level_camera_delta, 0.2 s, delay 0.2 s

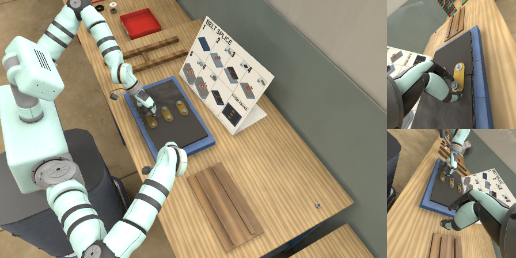R -73 889 466, 0 100 0, -3 0 100, 17, tips 13 19 105, 13 60 105, 5 36 62. L -183 979 727, -1 100 0, -90 -1 43, 19, tips 13 -18 104, 13 -61 105, 5 -37 62. Base. Camera 1887, 0 83 55, 100 0 0

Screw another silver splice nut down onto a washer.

R501499501500500500501t500500500i500500500m500500500 L502499500500405499501t500501500i500500500m500500500 B500500500
